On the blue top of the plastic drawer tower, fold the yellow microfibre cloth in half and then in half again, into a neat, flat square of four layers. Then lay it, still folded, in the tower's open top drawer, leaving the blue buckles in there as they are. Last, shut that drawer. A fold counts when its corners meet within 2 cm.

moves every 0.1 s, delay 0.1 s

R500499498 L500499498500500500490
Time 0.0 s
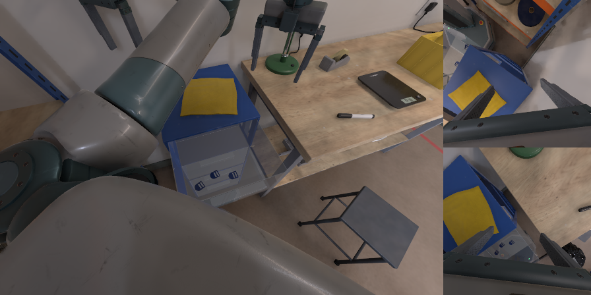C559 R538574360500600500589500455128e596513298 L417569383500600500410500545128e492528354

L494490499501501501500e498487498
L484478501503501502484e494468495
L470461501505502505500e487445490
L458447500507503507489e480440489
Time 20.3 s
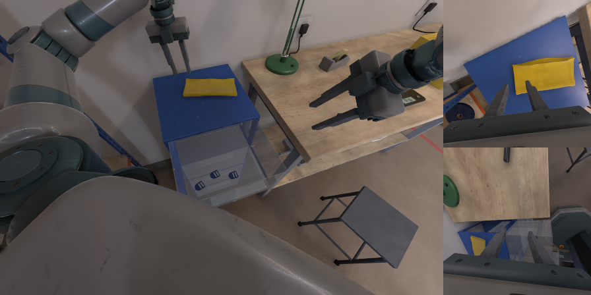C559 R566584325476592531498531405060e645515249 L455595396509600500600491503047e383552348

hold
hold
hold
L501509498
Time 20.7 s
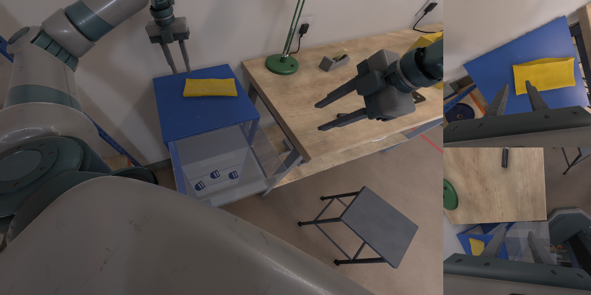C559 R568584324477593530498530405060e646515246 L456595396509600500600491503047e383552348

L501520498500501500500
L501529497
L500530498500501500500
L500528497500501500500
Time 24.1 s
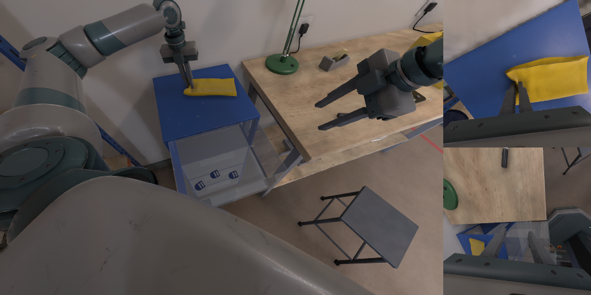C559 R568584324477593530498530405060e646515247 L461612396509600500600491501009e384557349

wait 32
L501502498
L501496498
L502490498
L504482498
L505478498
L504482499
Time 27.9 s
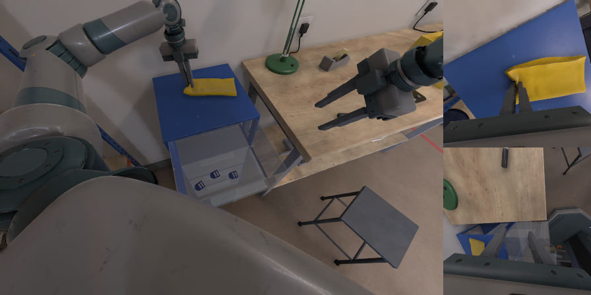C559 R568584324477593530498530405060e646515246 L462609395509600500600491501008e385556350

hold
hold
hold
L510487499500500504500
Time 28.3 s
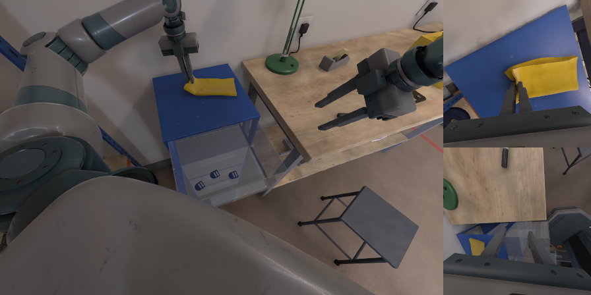C559 R568583324477593530498530405060e646515246 L462606395509600500600491501008e386555350

L521476498500500507500
L535471499500500510500e548483527
L545475499500500512500e556471529
Re499500502 L552483499501500512500e563461527
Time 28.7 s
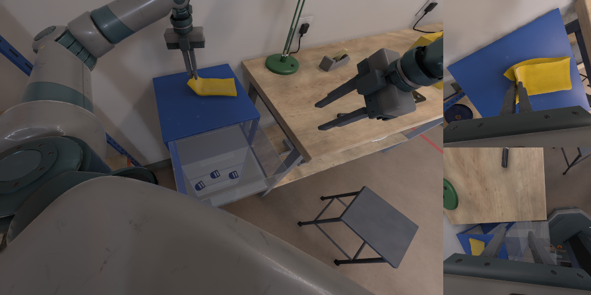C559 R568584324477593530498530405060e646515246 L468600395503600499600497501008e395553355

L554492499501500513500e566458523
L554501499501500512500e569465519
L552508499500500512500e572473515
L546516499500500511500e568484511
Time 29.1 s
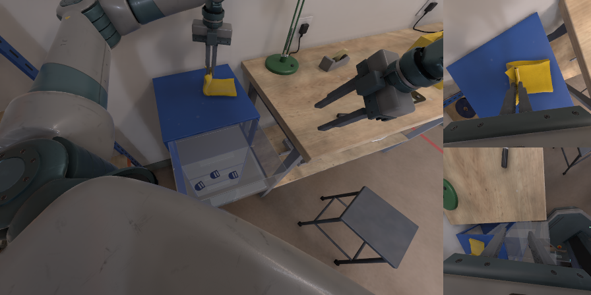C559 R568584324477593530498530405060e645515246 L486597395487599500599513501008e416540364

L538520500501500510500e558495507
L527521499501500506500e544503505
L518519499501500503500
L509513499
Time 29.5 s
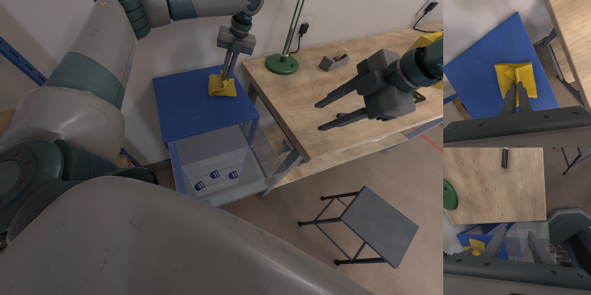C559 R568584324477593530498530405060e645515246 L500603395475597499597525501007e437536367

L503506499500500500517
L501501499
hold
hold
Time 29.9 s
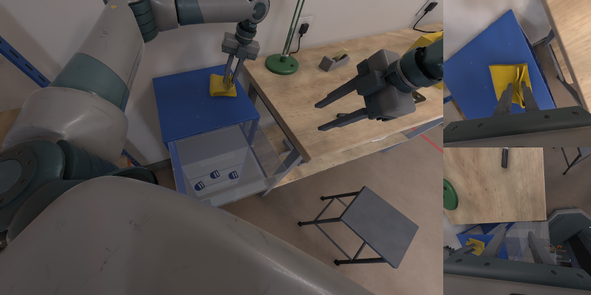C559 R568584324477593530498530405060e645515246 L503607395474597499597526501024e440537367

L500498499501500500512
L502495499
L505491499
L506486499
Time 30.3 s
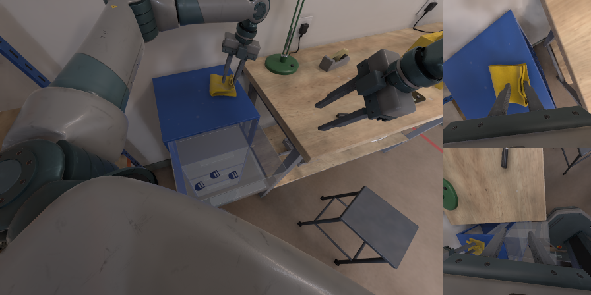C559 R568584324477593530498530405060e645515246 L503606395474597500597526501036e440537367

L506482498500500499494
L504479494500500495500
L501480488500500491492
L496487481500500487500
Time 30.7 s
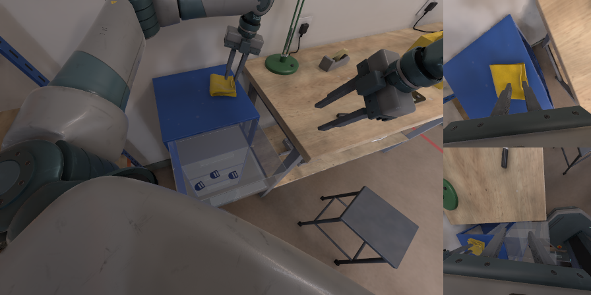C559 R568584324477593530498530405060e645515246 L506601395476597500597524501030e441535367

L494495476500500485500
L493506477500500485500
L494515481499500487500
L496527488499500491500e475519497
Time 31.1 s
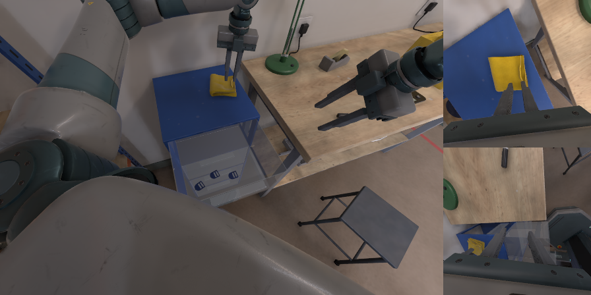C559 R568584324477593530498530405060e646515246 L504599388492600501600508501022e428536366

L498533494e489517499
L500529497
L500519498
L500507499
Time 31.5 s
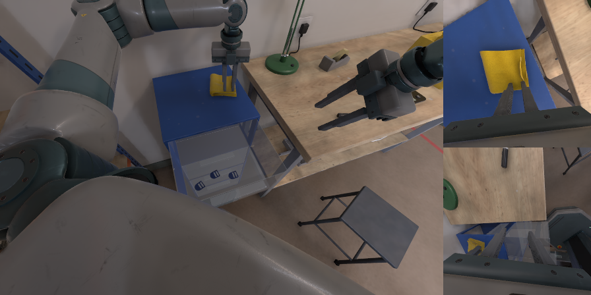C559 R568584324477593530498530405060e646515246 L504608385500600500600500501022e421541365

L499498499501500499512
L496486501507499497500
L491475504514498495515
L482467508520497494500
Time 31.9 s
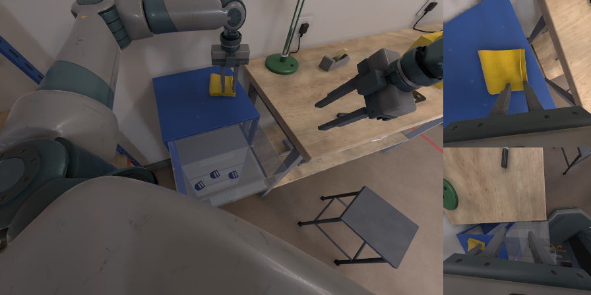C559 R568584324477593530498530405060e645515246 L503609385501600502600499501034e419542365

L474465512523497493507
L467470516525497492500
L464475519525496492500
L466483518522497493500
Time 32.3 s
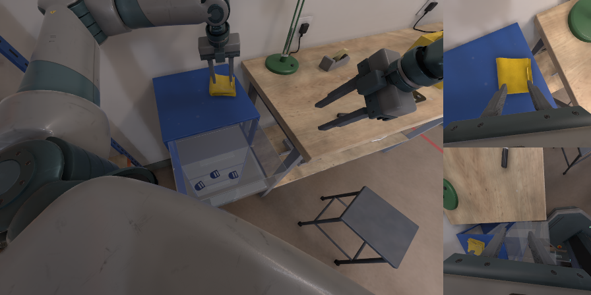C559 R568584324477593530498530405060e645515246 L496598389509595528599490503056e405538360

L472489515518497494500
L483495508511498496500
L492498503
hold
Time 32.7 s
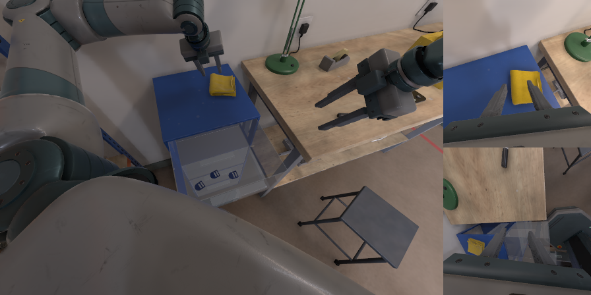C559 R568584324477593530498530405060e646515246 L486594395514586550598481504056e392540354

hold
hold
hold
hold
hold
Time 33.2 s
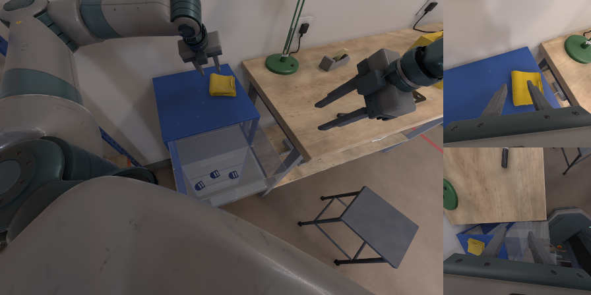C559 R568584324477593530498530405060e646515246 L485594395514585551598481504056e391540353

hold
L499499498
hold
hold
L500498499
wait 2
L500509503500502500500
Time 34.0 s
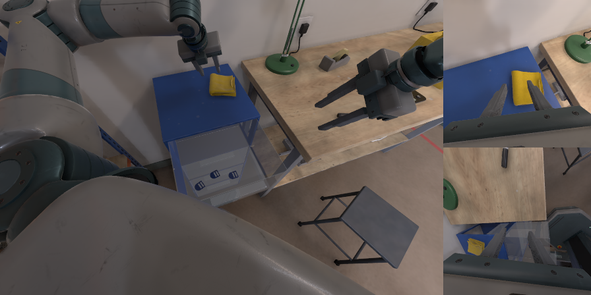C559 R568584324477593530498530405060e646515246 L485593395514585551598481504056e390540353

L500519506500503500500e500506500
L499527508500503500500
L500528509501503500500
L500528506500503500500
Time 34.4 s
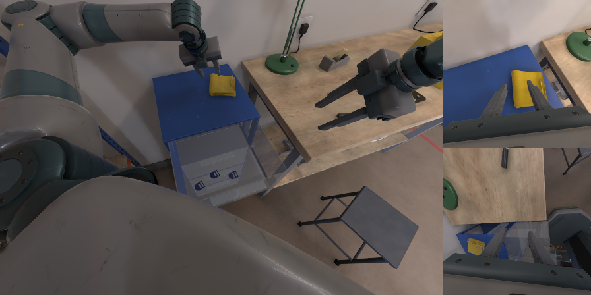C559 R568584324477593530498530405060e646515246 L485599397516585550598481501056e390542353

L500525504500503500500
L500522501
L500517500
L502511499
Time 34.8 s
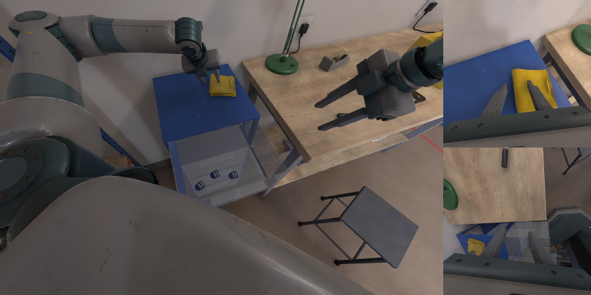C559 R568584324477593530498530405060e646515246 L485608399517585549598481498056e389546353

L504504499501500500486
L506503499
L507502499500500500483
L507502499
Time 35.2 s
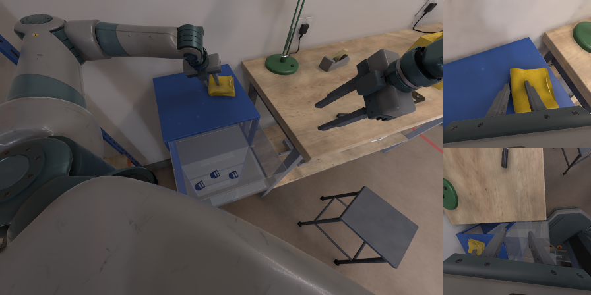C559 R568584324477593530498530405060e646515247 L486611399517585550598481498042e390547353

L505502499499500500490
L505502499499500500490
L505503499500500500491
L504503499500500500491
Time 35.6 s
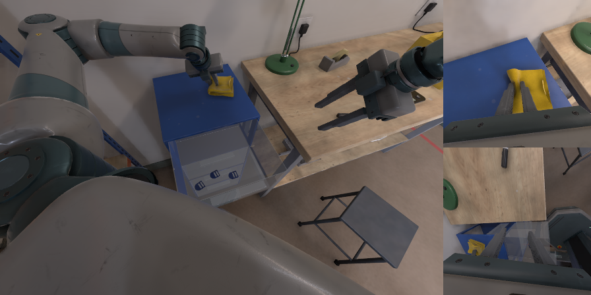C559 R568584324477593530498530405060e646515247 L488611399518585550598481498019e392547354

L502503499500500501493
L501503499499500501493
L501504499499500501494
L501504499499500500494
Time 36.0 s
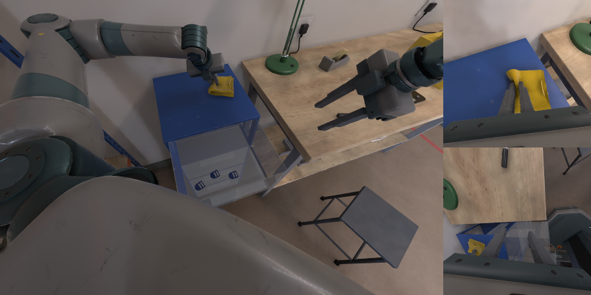C559 R568584324477593530498530405060e646515247 L489610400517585550598481498012e393547355

L500503499499500500494
L500496499498501501500
L501487499496501502500
L502475499493501504500
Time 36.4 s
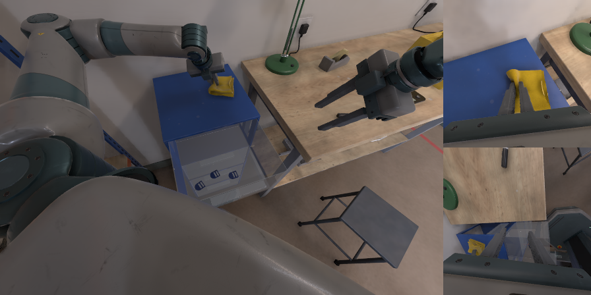C559 R568584324477593530498530405060e646515247 L489610400518585550598481498011e393547355

L502463498492501505500
L503456498491501505500
L504453498490502505500e520470507
L504455498490502505500e521472507
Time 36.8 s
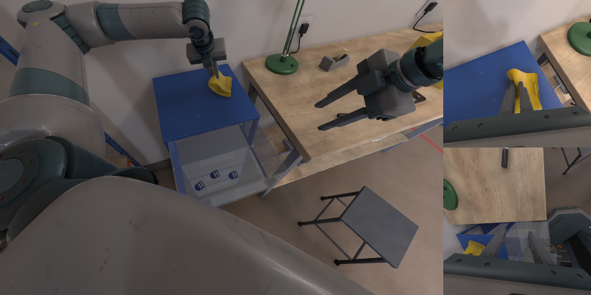C559 R568584324477593530498530405060e646515246 L489600399514590542599485499011e396541356

L504459498491502505500
L503472498494501504500
hold
hold
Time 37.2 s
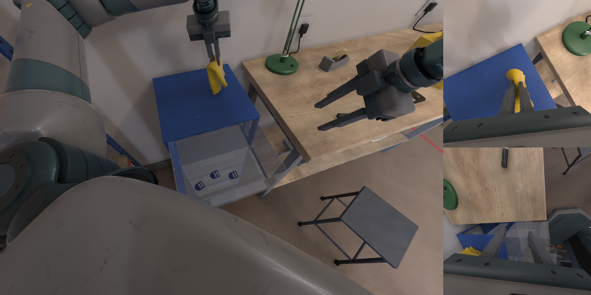C559 R568584324477593530498530405060e645515246 L491586399509595531600491498011e403532358

hold
hold
hold
L500499499
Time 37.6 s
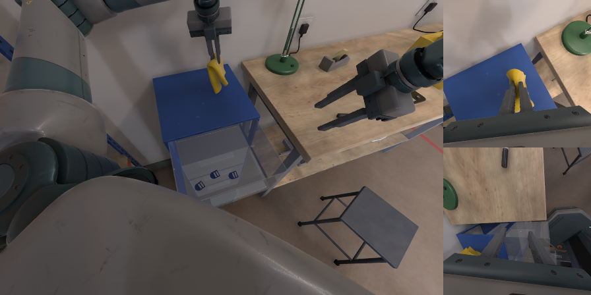C559 R568584324477593530498530405060e646515246 L491585399509595531600491498011e403532358

hold
hold
hold
hold
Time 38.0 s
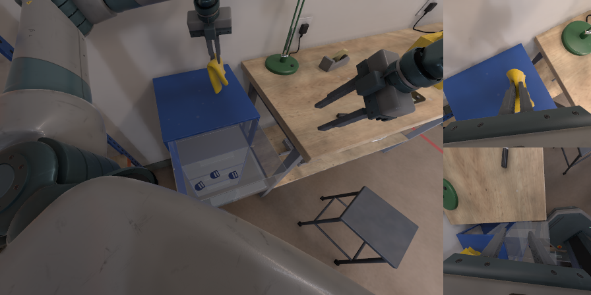C559 R568584324477593530498530405060e646515246 L491585399509595531600491498011e403532358

hold
hold
hold
hold
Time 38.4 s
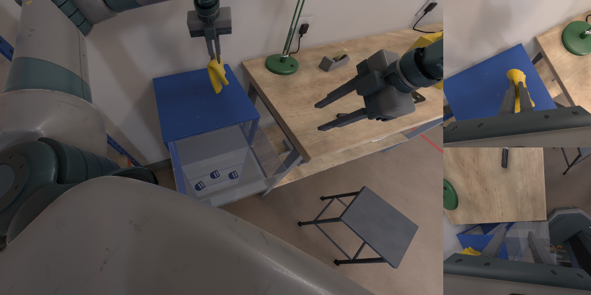C559 R568584324477593530498530405060e646515246 L491585399509595531600491498011e403532358

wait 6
L500498497
L504496485501499500500
L510493470501497500500
L516491455502496500500
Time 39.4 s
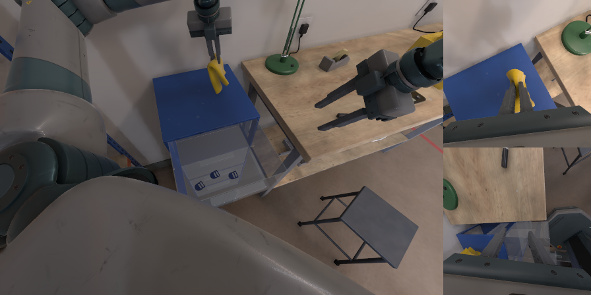C559 R568584324477593530498530405060e646515246 L491585398509595531600491498011e403532358

L520491446502495500500
L521492441502494500500e523485506
L522494439502494499500
L522496439501494499500
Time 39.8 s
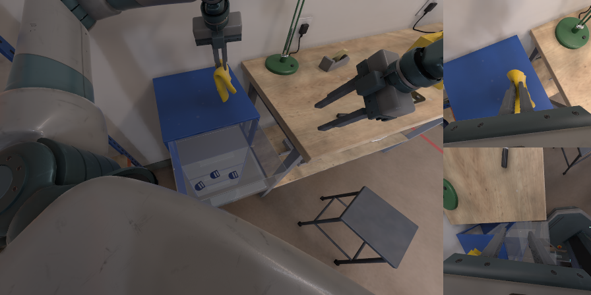C559 R568584324477593530498530405060e646515246 L497582381508594535599490504011e408529359

L523498439501494500500
L523501439501493500500
L523505439502493500500
L523510440502494499500
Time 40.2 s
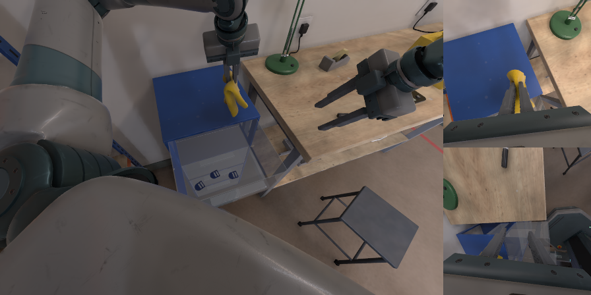C559 R568584324477593530498530405060e646515246 L506582357506592538599489512010e426522363

L522515442502494499500
L521524445501494499500e566495502
L519532450501494499500e568491496
L515542458501494499500e564501495
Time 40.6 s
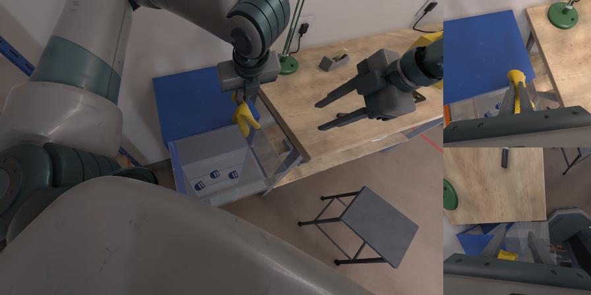C559 R568584324477593530498530405060e645515246 L513587340504591541598488517010e443519364

L511550468502493499500
L507557479502493499500
L503561488502494499500
L500562496502494499500
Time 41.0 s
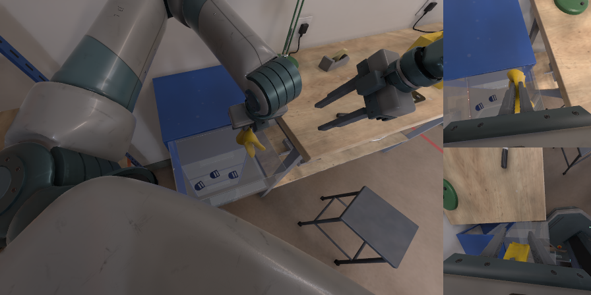C559 R568584324477593530498530405060e645515247 L518603328502590543596487524010e465524363

L498560502502494498500
L500551515504495494500
L502540528507497490500
L503534535509498487500
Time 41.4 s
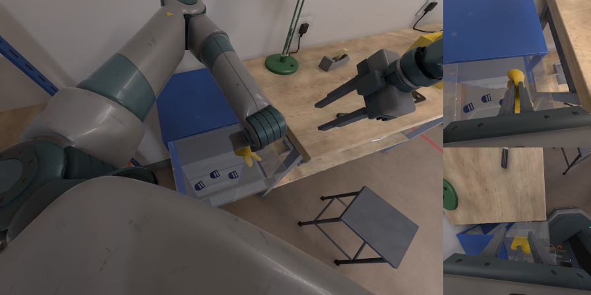C559 R568584324477593530498530405060e645515246 L518624329500589546594484530010e471541364

L503533535509499486500
L502532528509499486500
L500530520508499488500
L491523507
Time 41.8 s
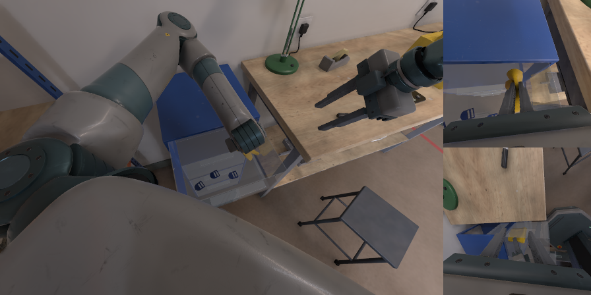C559 R568584324477593530498530405060e645515246 L520637341512583555590467530010e462552366

L480515498e480523500
L472512492501500498500e476522500
L468514490e476522499
L468519489
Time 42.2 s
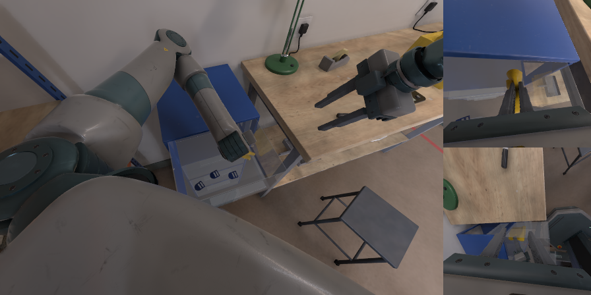C559 R568584324477593530498530405060e645515246 L514644342517580558587460529010e456562366

L471524490
L475528491
L480531492
L485529495
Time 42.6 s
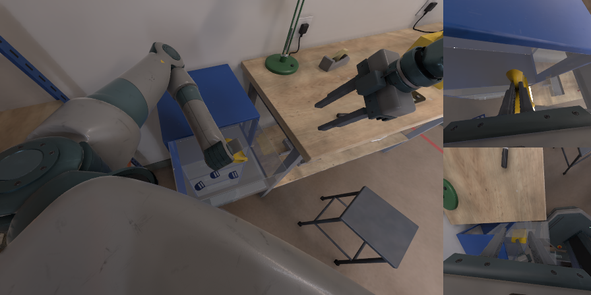C559 R568584324477593530498530405060e645515246 L504652338517579558587460529010e449570365

L490525496
L494516498500500499500
hold
hold
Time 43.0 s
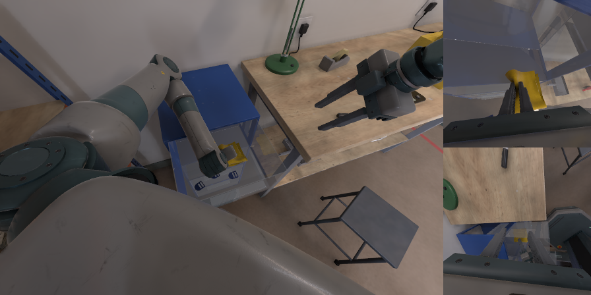C559 R568584324477593530498530405060e645515246 L500662337517579558587460529010e446578363

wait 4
L500500500
hold
hold
hold
L500500499498500507500e514491502
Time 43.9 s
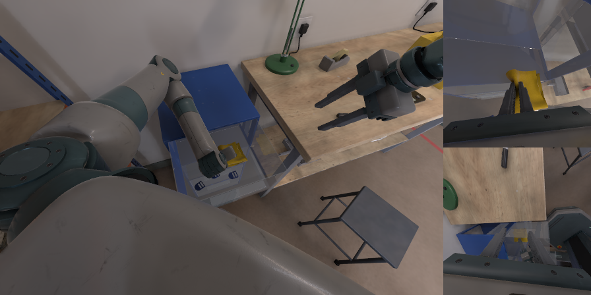C559 R568584324477593530498530405060e645515247 L500662337518579558587460529010e445578363

L501501499496500514515
L502500499494500519504
L501500498493500520512
L500500498494500518500
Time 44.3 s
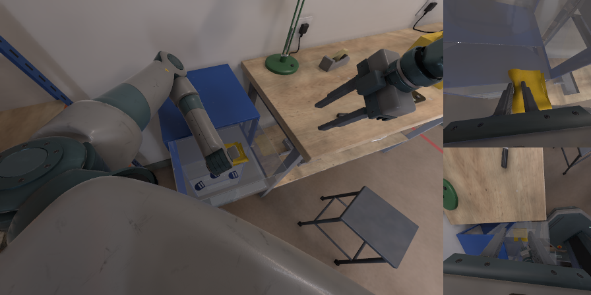C559 R568584324477593530498530405060e645515247 L501662337504584555592476530015e454572364

L500500498495500515517
L500499499
L500499499498500504500
hold
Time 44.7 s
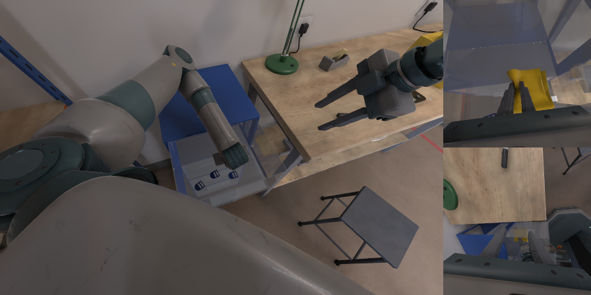C559 R568584324477593530498530405060e645515246 L501662337491586550595492531015e460570364

hold
hold
L500499500500500500508
L500495499
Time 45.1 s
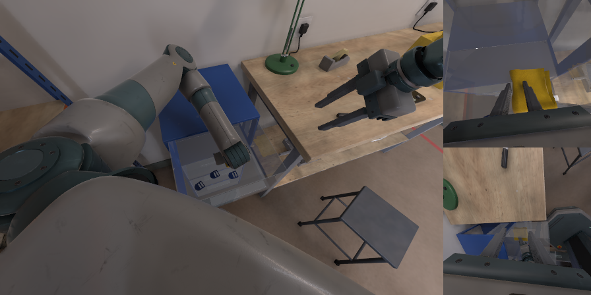C559 R568584324477593530498530405060e645515246 L501662337490586549595493531041e460570364

L501490497
L502482494
L504475491
L507469489
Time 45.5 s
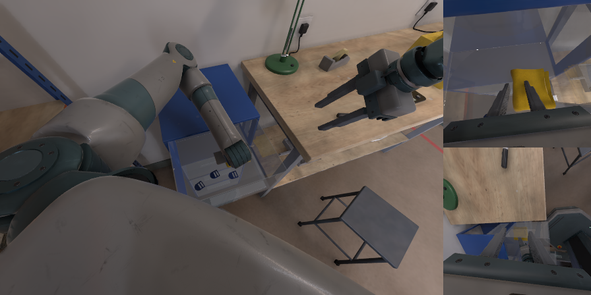C559 R568584324477593530498530405060e645515246 L501658336490586549595493531040e460568364

L509469489501500499505
L507477492
L503488496501499499497
hold
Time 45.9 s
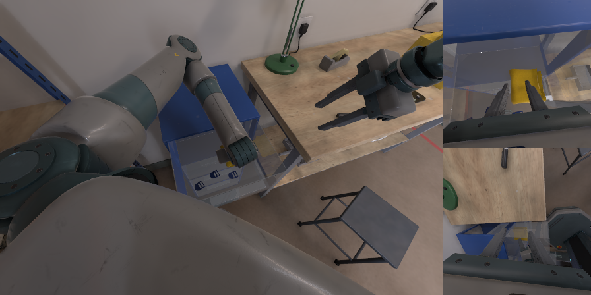C559 R568584324477593530498530405060e645515247 L504649333491586550595492531045e465564364

hold
hold
hold
hold
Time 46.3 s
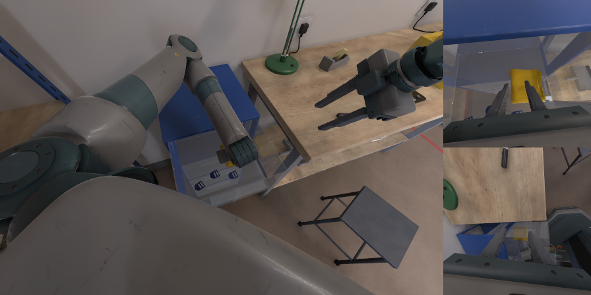C559 R568584324477593530498530405060e645515246 L504649332491586550594491532043e465563364

hold
L506483493498501499486
L513465486495501497478e510466501
L521447480493501496500e515450500
L524439475492501496496e519430498
